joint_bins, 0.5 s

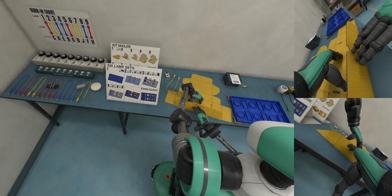R joints 7 13 -47 105 -24 -53 54, 436 40 813, 29 18 -94, 94 11 31, 96, tips 15 -37 106, 26 139 101, 4 142 113, -16 144 99, -37 121 87. L joints 58 2 -34 31 66 -67 -76, 593 33 815, 1 -3 -100, -17 99 -3, 96, tips 15 11 122, 21 -106 124, 4 -106 125, -13 -107 122, -28 -104 102. Torso joints 314. Base. Camera -78 386 1746, 58 4 -82, 13 -99 5

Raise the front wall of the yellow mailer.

119 131 126 136 121 127 131 255 128 128 128 128 128 128 127 135 119 126 123 133 128 128 128 127 129 128 131 128 128 129 233 128 128 128 128 128 128 128 128 128 128 128 128 128 128 128 128 128 128 128
